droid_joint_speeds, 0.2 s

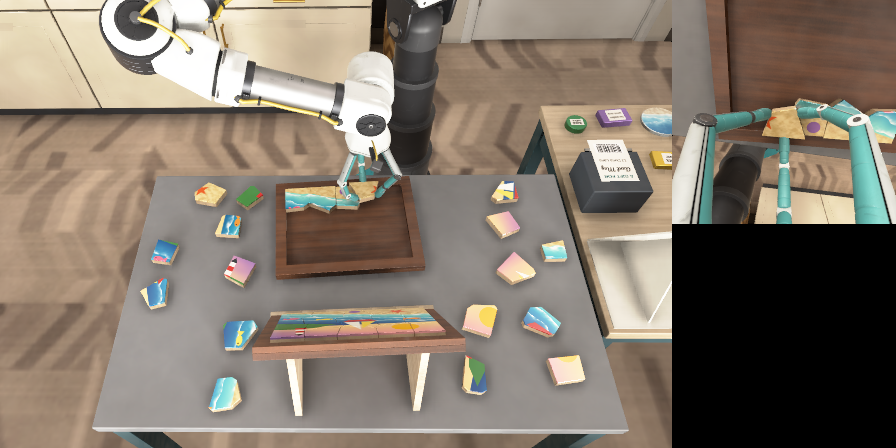R joints 18 83 -53 137 -122 73 20, 216 -286 860, 0 0 -100, -80 -60 0, 39, tips 0 -25 199, 23 13 199, -22 13 199. Torso joints 451. Base. Camera 767 -687 1734, -48 29 -83, 53 85 -2

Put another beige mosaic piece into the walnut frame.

[0.00, 0.00, 0.00, 0.00, 0.00, 0.00, 0.00, 0.86, 0.000, -0.024, 0.006, 0.031, 0.020, 0.010, -0.029, 0.014, 0.008, 0.000, 0.000, 0.000, 0.00]
